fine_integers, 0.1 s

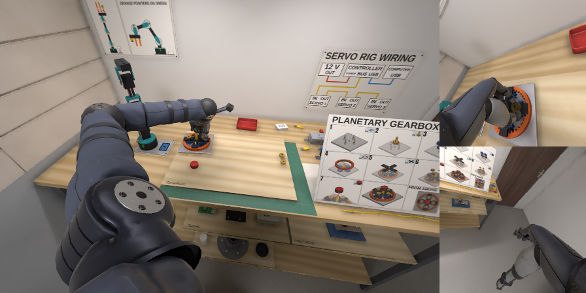R 389 -434 268, 0 0 -100, 100 0 0, 96, tips 15 -12 123, 21 106 124, 4 106 125, -13 107 122, -28 104 102. L 452 632 57, 0 0 -100, -24 -97 0, 10, tips 15 -29 124, 15 -63 126, 6 -44 74, -10 -41 66, -21 -39 60. Base. Head 52 40. Camera 103 67 546, 47 60 -64, 79 -62 0
38868,-43381,26799,-22212,-22212,1,9600,1494,-1196,12309,2112,10565,12424,395,10618,12530,-1255,10668,12163,-2816,10435,10223,45201,63181,5662,31163,-3720,19,959,1521,-2889,12438,1527,-6337,12574,619,-4359,7386,-996,-4057,6569,-2108,-3889,5956,0,0,0,9053,6963

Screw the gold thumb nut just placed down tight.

38877,-43373,26800,-22213,-22212,-2,9600,1493,-1192,12310,2112,10562,12425,393,10616,12531,-1256,10666,12164,-2816,10434,10224,45208,63186,5648,31128,-3991,18,0,1721,-4789,11838,1827,-4737,11974,619,-4359,7086,-997,-4057,6270,-2105,-3888,5671,-1,0,5,9049,6963
